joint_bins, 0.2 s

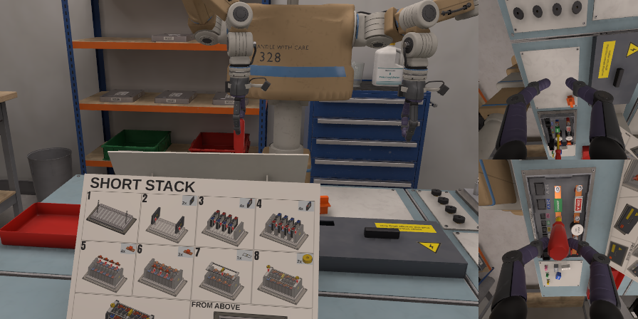R joints 127 7 -129 117 -44 19 -163, 325 -132 219, 0 0 -100, 100 -4 0, 26, tips 0 -22 146, 0 21 147. L joints 119 49 -119 117 -75 13 -25, 347 332 226, 0 0 -100, 100 0 0, 24, tips 0 20 146, 0 -20 146. Torso joints 628. Base. Camera 1551 25 537, -94 -12 -32, -13 99 1

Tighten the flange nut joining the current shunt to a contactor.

128 128 128 128 128 128 128 42 128 130 129 128 127 129 128 128 128 128 128 128 128 49 128 128 128 128 128 128 128 128 128 128
